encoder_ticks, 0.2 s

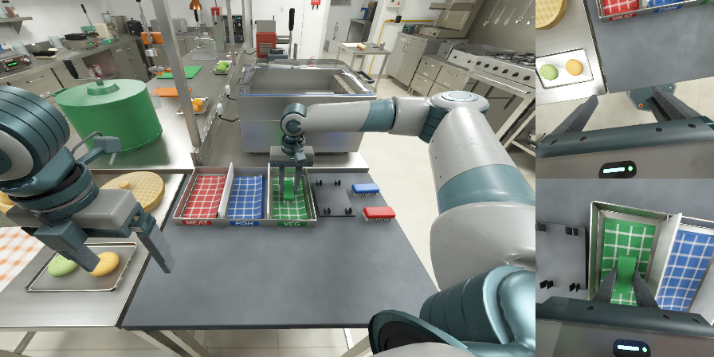R joints 96 55 -102 110 91 -82 80, 567 -319 39, 0 0 -100, 44 90 0, 37. L joints 105 33 -83 135 -71 91 -104, 395 111 188, 1 0 -100, -44 -90 0, 128. Torso joints 689. Base. Camera 132 -37 542, 68 -32 -66, -42 -91 0
3141,2671,886,3295,3082,1116,2962,37,3247,2428,1100,3583,1242,3088,870,128,689,0,0,2048

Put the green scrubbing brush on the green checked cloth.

3136,2670,885,3294,3077,1120,2962,27,3247,2428,1100,3583,1242,3088,870,128,689,0,0,2048
